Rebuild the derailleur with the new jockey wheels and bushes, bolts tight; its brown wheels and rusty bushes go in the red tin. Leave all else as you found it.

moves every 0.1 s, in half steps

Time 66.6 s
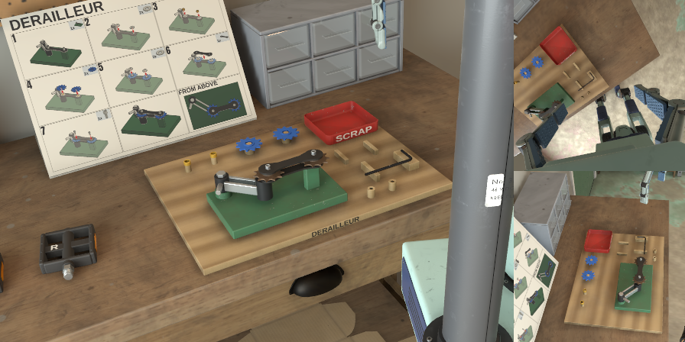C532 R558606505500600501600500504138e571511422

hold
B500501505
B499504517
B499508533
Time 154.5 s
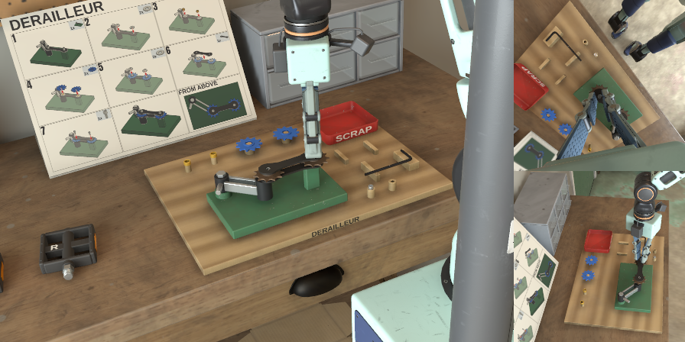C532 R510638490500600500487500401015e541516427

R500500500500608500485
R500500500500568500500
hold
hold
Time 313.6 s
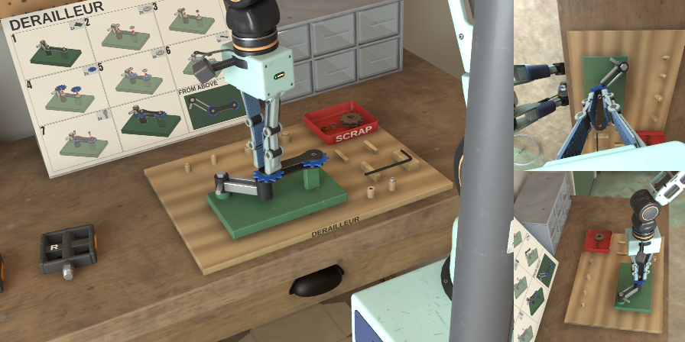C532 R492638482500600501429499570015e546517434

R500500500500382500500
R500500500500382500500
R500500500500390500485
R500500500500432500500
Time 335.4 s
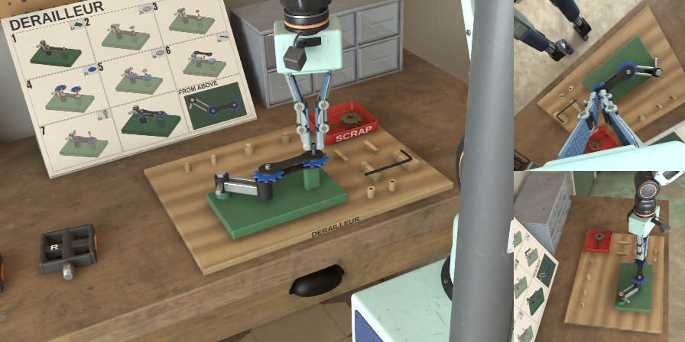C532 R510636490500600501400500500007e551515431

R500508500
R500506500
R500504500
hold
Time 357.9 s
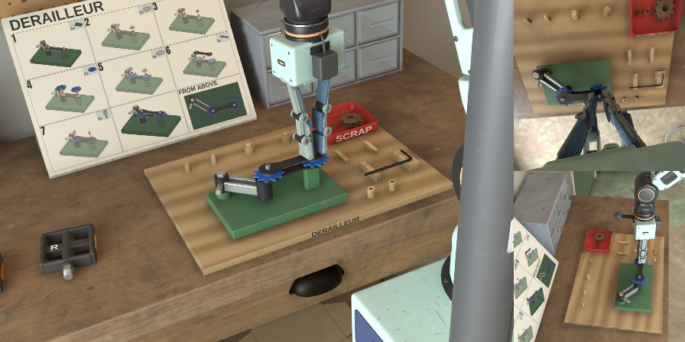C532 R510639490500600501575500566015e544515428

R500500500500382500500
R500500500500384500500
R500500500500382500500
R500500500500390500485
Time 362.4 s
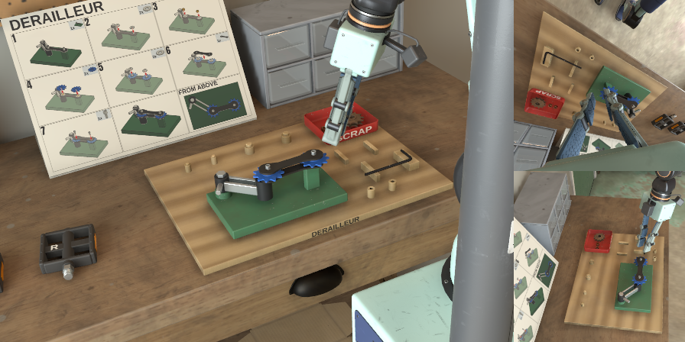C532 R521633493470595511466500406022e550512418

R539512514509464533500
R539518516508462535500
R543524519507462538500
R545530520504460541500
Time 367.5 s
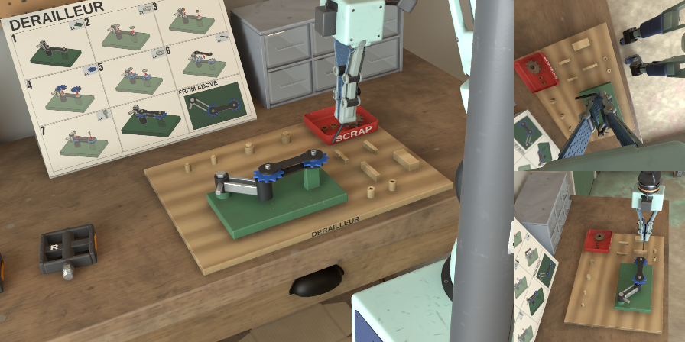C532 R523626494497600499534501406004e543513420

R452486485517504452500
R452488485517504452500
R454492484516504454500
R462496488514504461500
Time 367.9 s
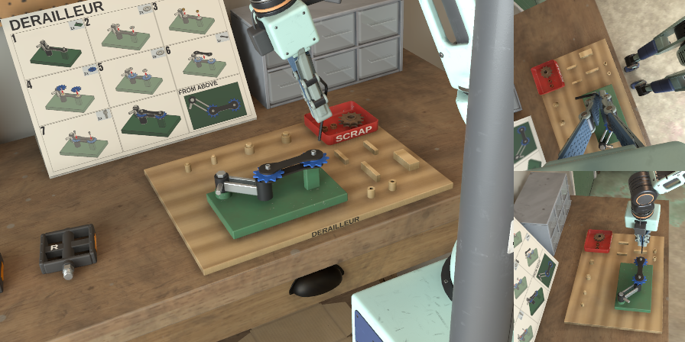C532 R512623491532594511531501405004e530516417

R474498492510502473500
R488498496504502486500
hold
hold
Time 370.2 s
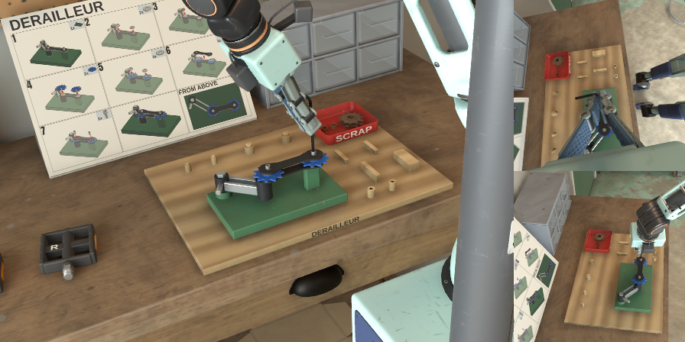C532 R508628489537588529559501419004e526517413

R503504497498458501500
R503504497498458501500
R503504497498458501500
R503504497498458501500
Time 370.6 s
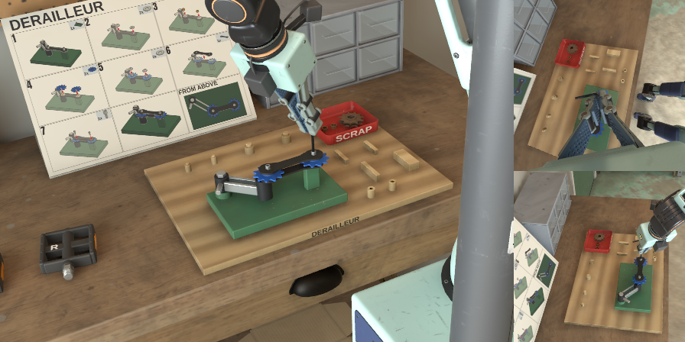C532 R509628488526588539581502441004e536513410

R501504497499462498500
R501504497499476498500
hold
R500504500
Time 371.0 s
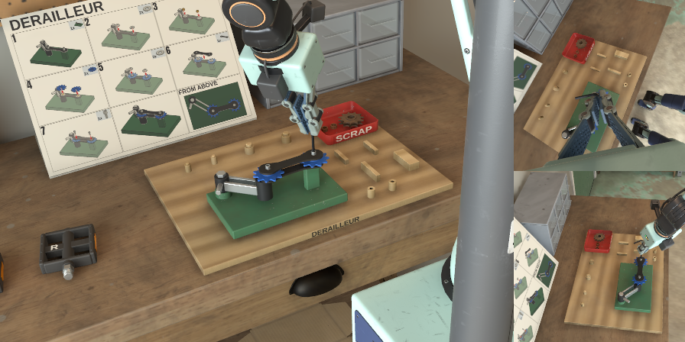C532 R509628488521588542589501454004e542512409

hold
hold
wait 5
R498502501497500497500
R494504502495500491500
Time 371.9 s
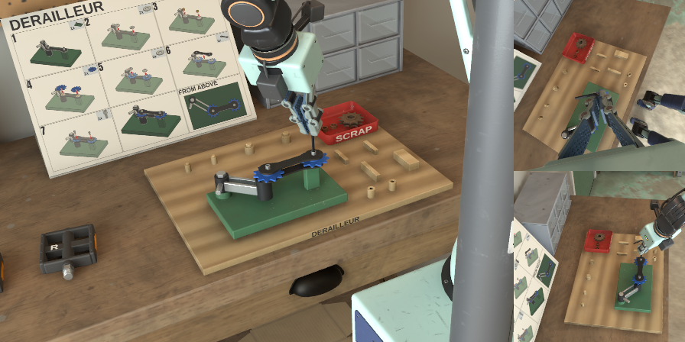C532 R509628488522588542589500454004e541512409

R495504504494500489500
R494504502495500491500
hold
R498504501499500498538
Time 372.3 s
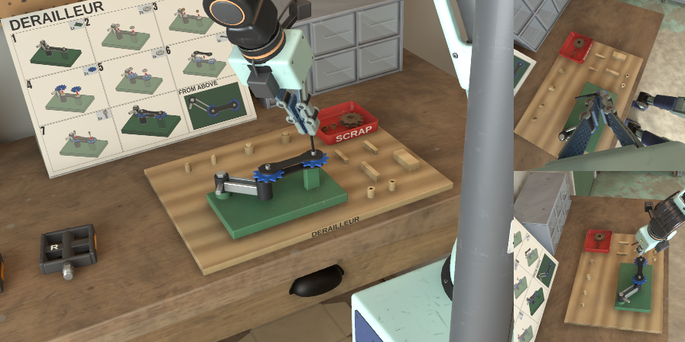C532 R508628489528588539588492454004e536513410

hold
hold
hold
hold
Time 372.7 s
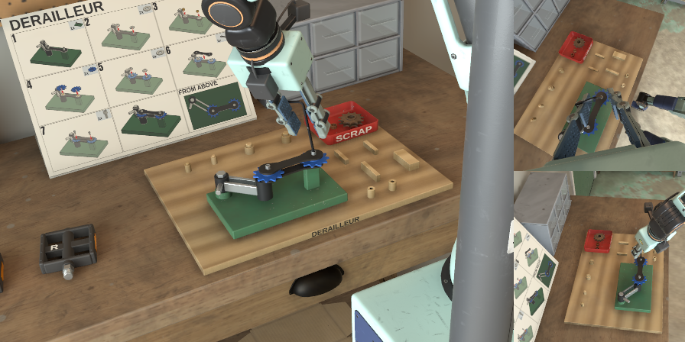C532 R508629489528588538588492454044e535514411

hold
R500498500498496501500
R500496500494484500500
R499492503487470498500
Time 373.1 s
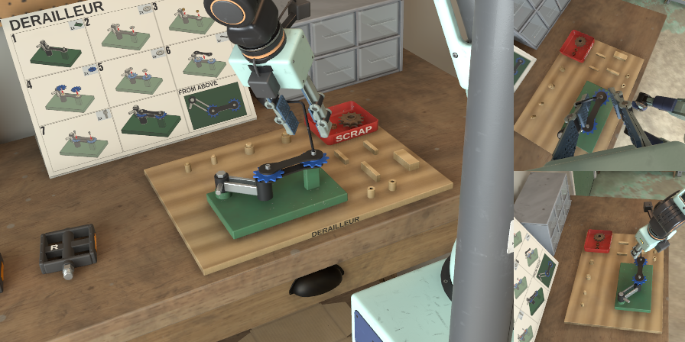C532 R508628489526589538590491458044e537513411

R499490503480458497500
R499488503476452498500
R497486503474446499500
R496484506471440497500
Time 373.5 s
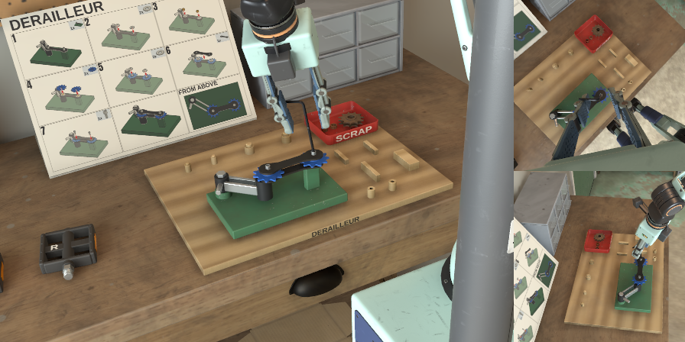C532 R508626489516594530599485495044e543512412

R494484508471436495500
R497484510471436495500
R497486510469436496500
R495486510471438495500
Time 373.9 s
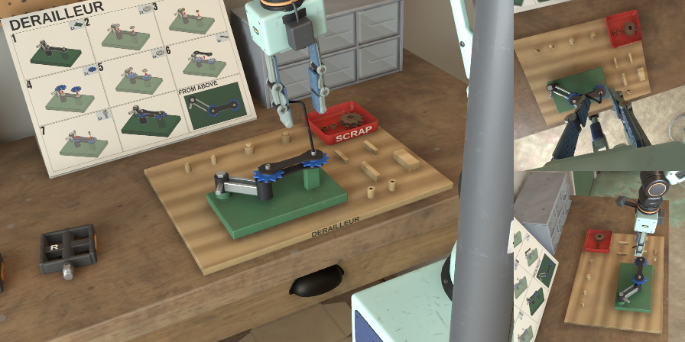C532 R507622491508599513588487545044e543512416

R493488509473442497500
R493490509476448498500
R494492508478454497500
R494492508482462498500
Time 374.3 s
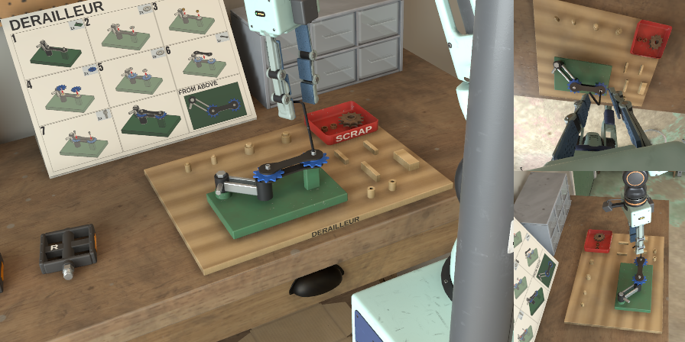C532 R505619493508600498563497578044e538515424

R498496505491480499500
R501498502
hold
R500500500500500500500
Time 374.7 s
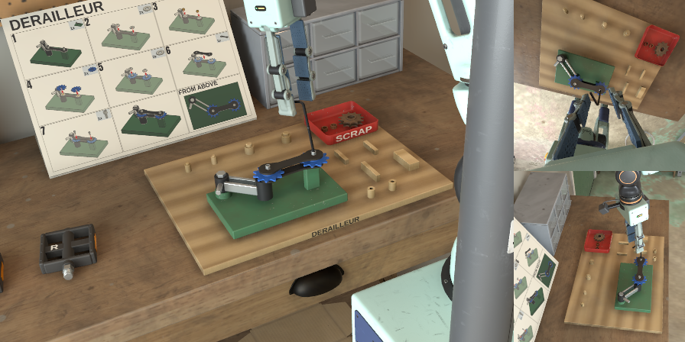C532 R505619494509599494556500583044e537516426

hold
hold
hold
R497500497500488500500
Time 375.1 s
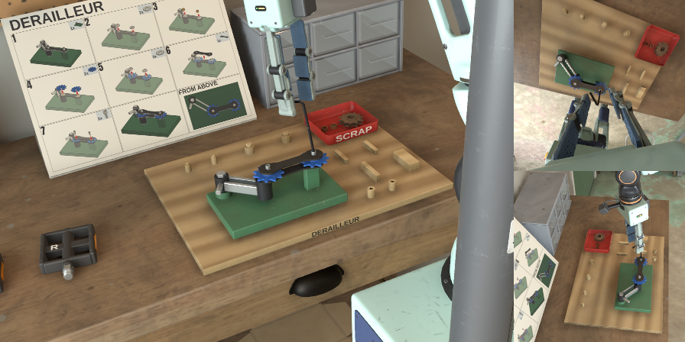C532 R505619494509599494554500584044e537516426

R496502495499476498500
R495502493499472498500
R495500493499474498500
R499500496500484500500e494500494
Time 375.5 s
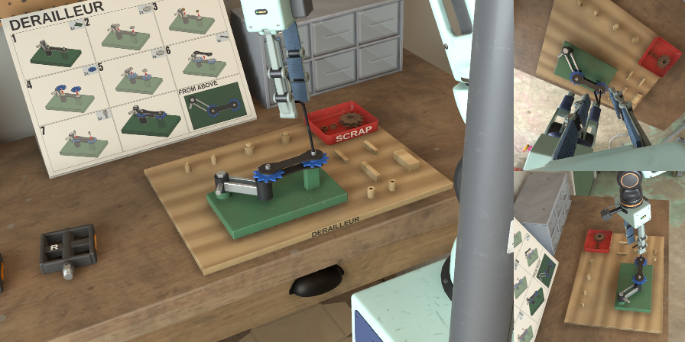C532 R504619493511599496537500593044e537516425

R500500500500494500500
hold
hold
R500500500500500500460
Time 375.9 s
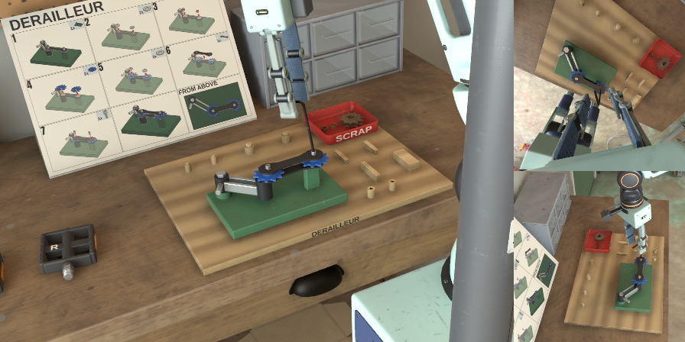C532 R504619493511599496536500593044e536516425

R500500500500500500460
R500500500500500500460
R500500500500500500466
hold
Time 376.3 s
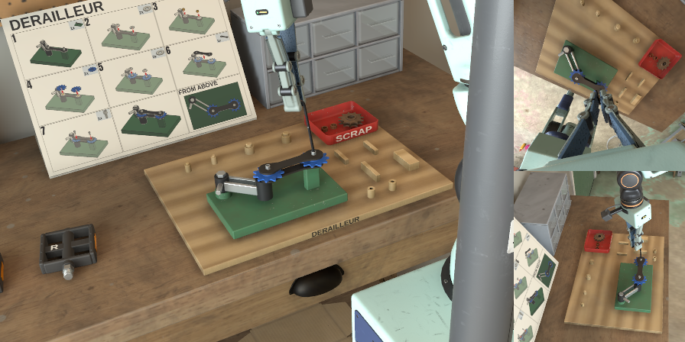C532 R504619493511599496536500593003e536516425

hold
hold
hold
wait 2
R511498496505500513500
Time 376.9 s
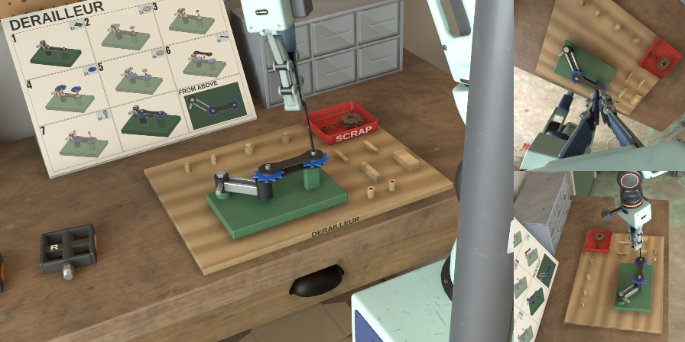C532 R504619493511599496536500593003e536516425

R521496493509504525500
R520498495509524518500
R510500503501546504500
R503502508497556499500
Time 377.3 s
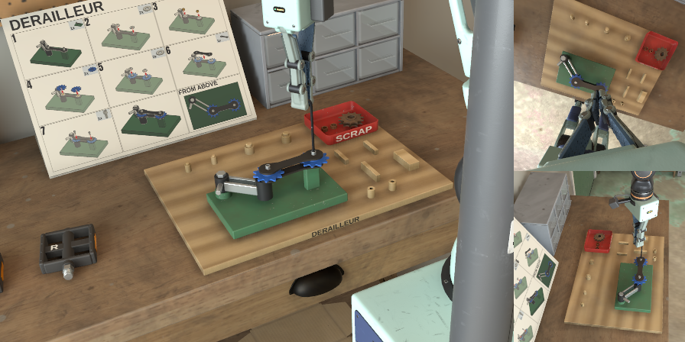C532 R507618492499600500556500583003e544513420

R505502507499556498500
R506502504500558500500
R506502504500558500500
R508502506500560500500
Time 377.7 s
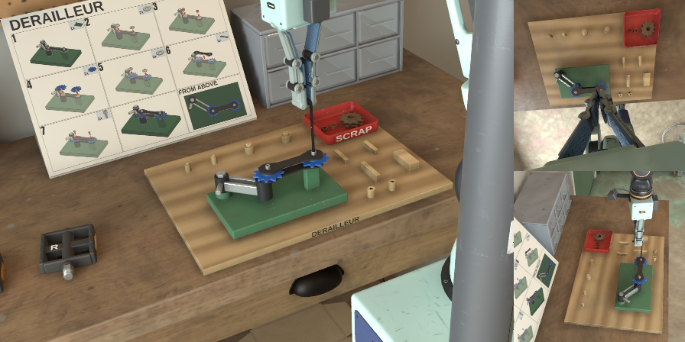C532 R508618493499600501585500553005e543513420

R508502506499556498500
R508502506499538498500
hold
hold
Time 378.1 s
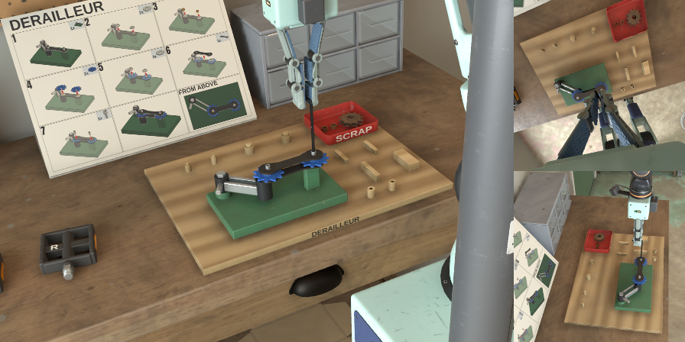C532 R508618493499600500594500535008e543513420

R508502504500516500500
R508502504500524500500
R508502504499518498500
hold
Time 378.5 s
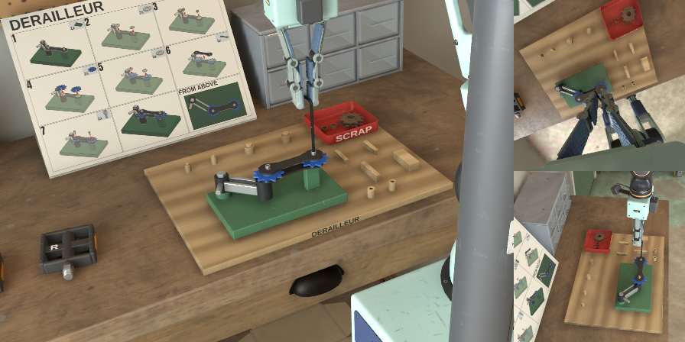C532 R509618493499600501596501527010e543513420

hold
R505502502500480500500
R503502501500452500500
R500502500499442498500
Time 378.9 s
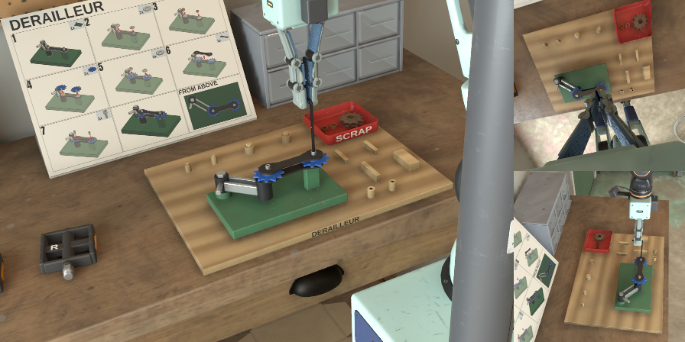C532 R508618493499600500587501550004e543513420

R497502499501446497500
R497502499500468500500
R497502499500488500500
hold
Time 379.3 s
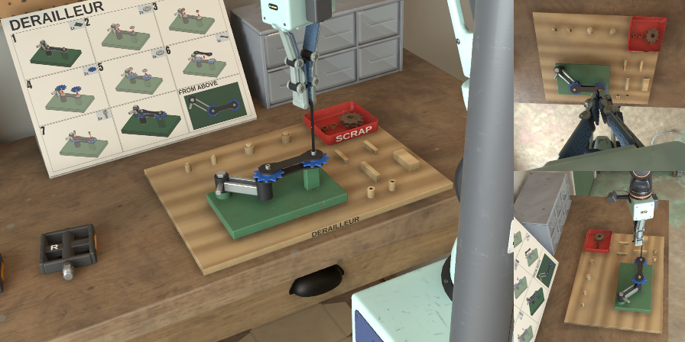C532 R508618493500600501575500566003e543513420

hold
hold
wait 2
R500496500
R500490500
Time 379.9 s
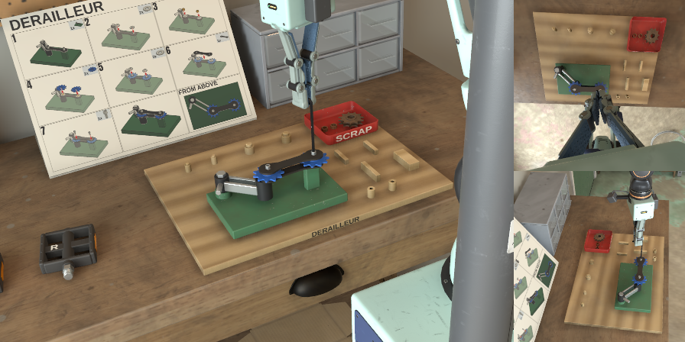C532 R508618493500600501575500566003e543513420

R500484500
R499482498
R490480495500494500500
R478478491500484500500
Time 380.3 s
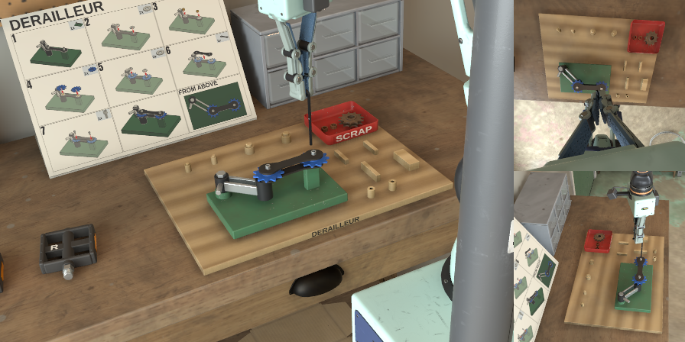C532 R506614492500600501572500569003e544513419

R456486477500468500500
R437496467500454500500
R433508466500452500500
R441516470500458500500
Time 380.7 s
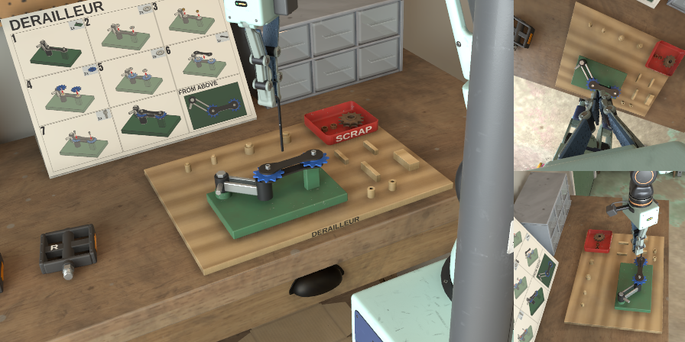C532 R493614486500600501546499589003e542513418

R459516480498470501500
R476510487499482503500
R489504493
R497502497500498500500
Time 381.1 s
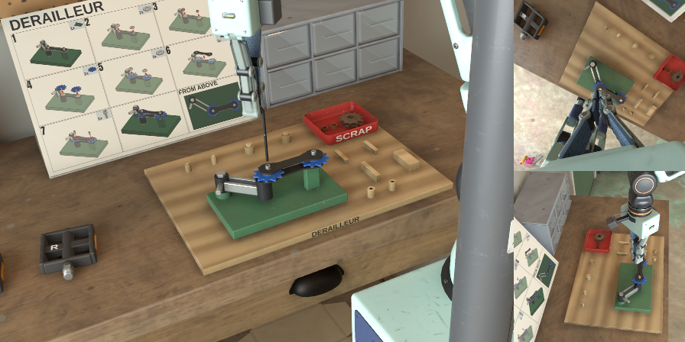C532 R489616483499600500536500593003e540514419

hold
R500500500500500500500
hold
hold
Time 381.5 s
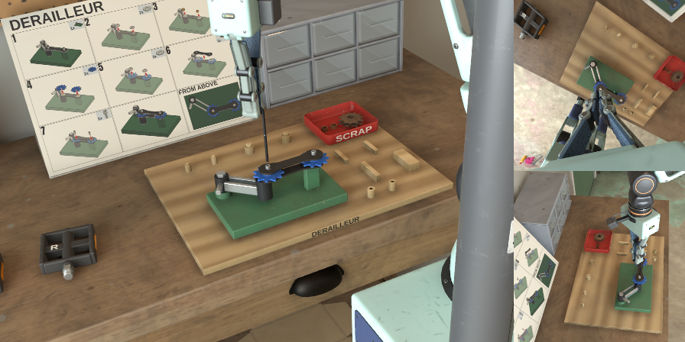C532 R489616483499600500535500594003e540514419

hold
R500506500
R499510503
R499508503
R500506500
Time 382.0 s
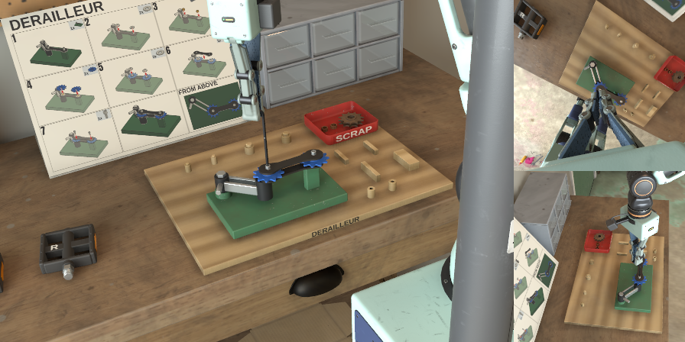C532 R489617484500600500535500594003e539514419

R499506498
R500506500500502500500
R501504502500516500500
R501502504500530500500
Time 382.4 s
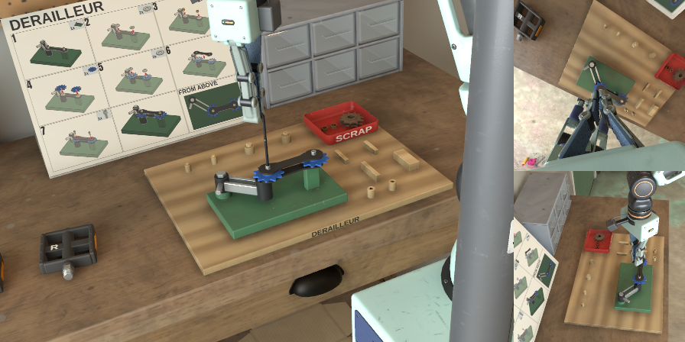C532 R489618484500600500540500592003e539514420

R501500504500534500500
R501500504500532500500
R501500504500520500500
R501500502
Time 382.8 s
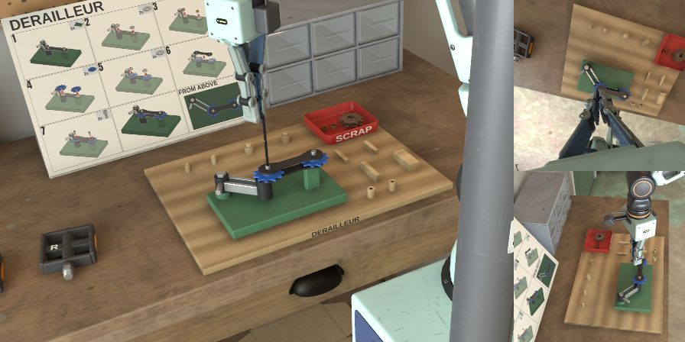C532 R489618484500600500559500581003e538514420

R500500500501502502500
hold
hold
hold
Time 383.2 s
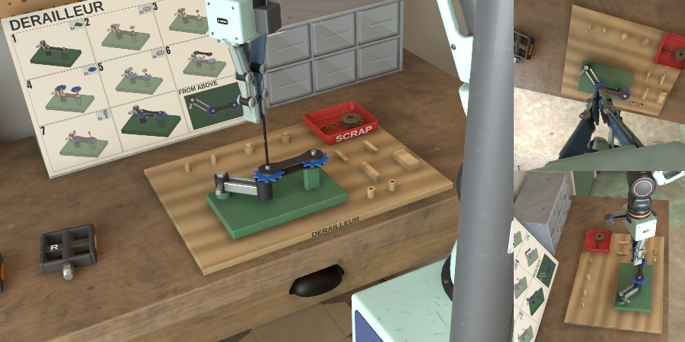C532 R489618484499600500560500580003e539514420

R501500504500524500500
R504502505500548500500
R506502504500556500500
R506502504502558499500
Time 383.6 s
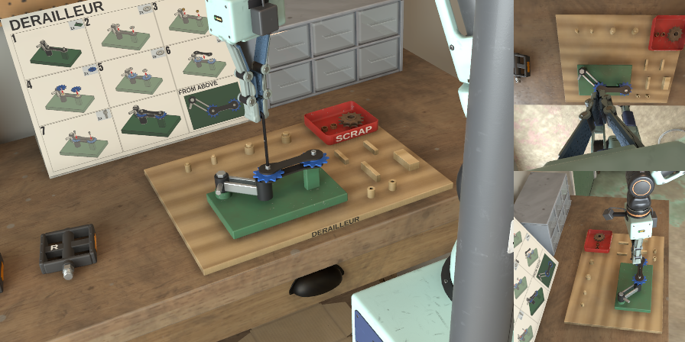C532 R490618485500600500580500560003e538514420

R508502504500558500500
R508502504500556500500
R507502502500558500500e495500491
R507502502500556500500
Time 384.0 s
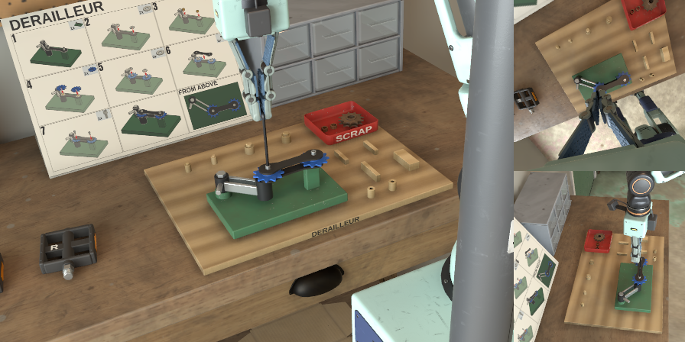C532 R491618486499600500598500520003e537514419

R504502501500536500500
hold
hold
R504502501500520500500
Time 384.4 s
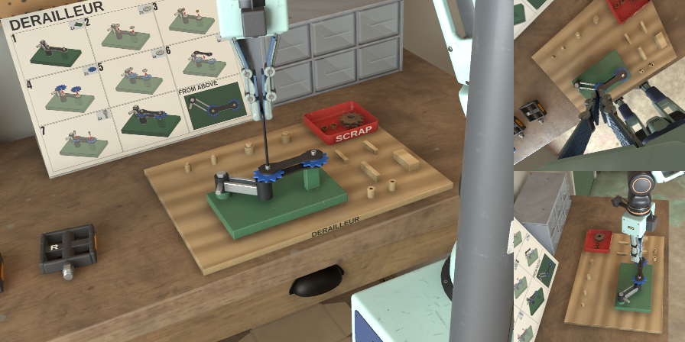C532 R492618486499600500600501506004e537514418

R506502500500538500500
R508502499500544500500
R508502499500544500500
R508502499499530498500
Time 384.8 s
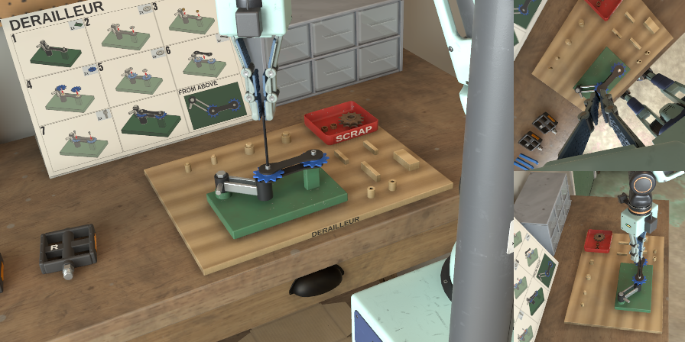C532 R492618486499600501598501479007e538514417

hold
hold
R506504500500516500500
R508504499500524500500
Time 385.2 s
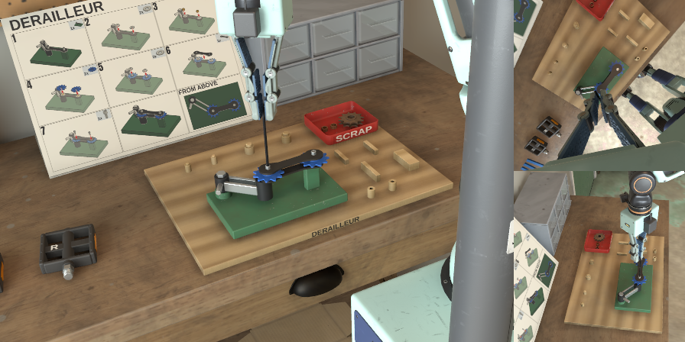C532 R493618486499600501596501473008e538514417

R508504499500518500500
hold
hold
R504504501499482498500
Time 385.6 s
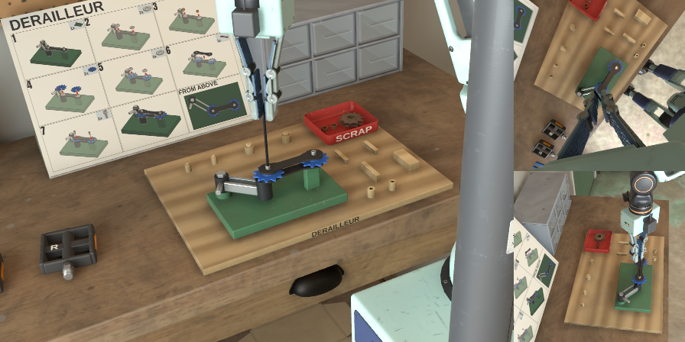C532 R493618486499600501595502468009e538514417

R500504500499456498500
R498502501499446498500
R496502499500450500500
R496502499500468500500
